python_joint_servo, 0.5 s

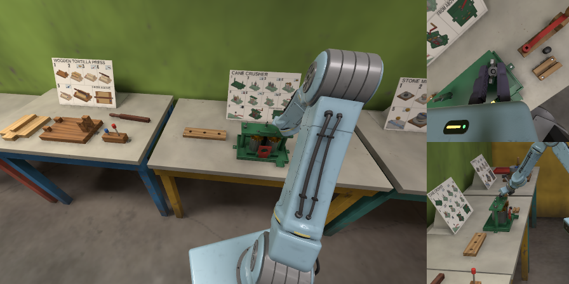R joints 32 30 3 118 -141 25 -37, 535 -328 168, 49 -57 -66, -76 -65 0, 16. Torso joints 505. Base. Camera 20 167 695, 69 -16 -71, -22 -97 0
arm.servo_j([0.558, 0.522, 0.045, 2.066, -2.464, 0.439, -0.647])
arm.gripper.move(0.016)
torso.move(0.505)
base.move(0.000, 0.000, 0.000)

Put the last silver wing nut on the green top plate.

arm.servo_j([0.570, 0.525, 0.054, 2.072, -2.488, 0.437, -0.640])
arm.gripper.move(0.000)
